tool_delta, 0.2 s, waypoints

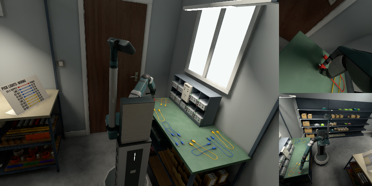R 270 888 1780, 26 97 -1, 7 -1 100, 2, tips 15 34 124, 16 59 125, 6 44 71. Base. Camera 918, 4 41 91, 100 -10 0

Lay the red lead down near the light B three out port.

R476502460500500503498t501510497i502489496m500500497
